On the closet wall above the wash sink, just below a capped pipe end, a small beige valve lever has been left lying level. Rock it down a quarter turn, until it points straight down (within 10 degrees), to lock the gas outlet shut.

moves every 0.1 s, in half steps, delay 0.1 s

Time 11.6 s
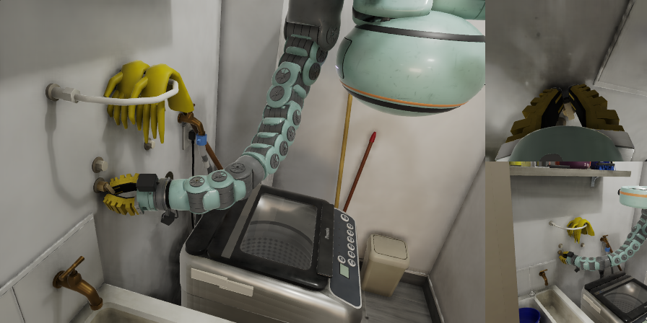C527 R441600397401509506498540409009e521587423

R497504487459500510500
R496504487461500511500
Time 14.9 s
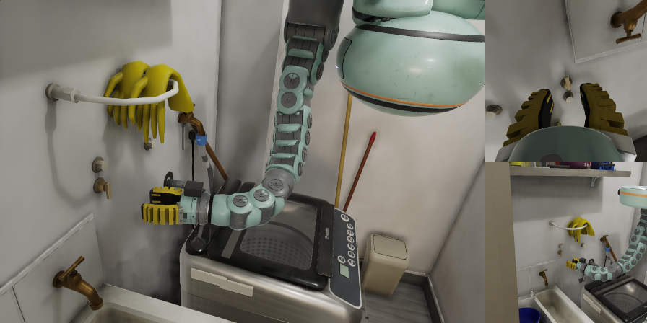C527 R463601393400499504496495400041e536592425

hold
hold
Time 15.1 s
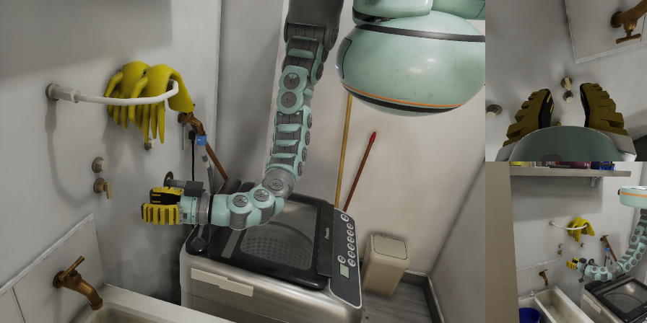C527 R463601393400499504496495400041e536592425

done
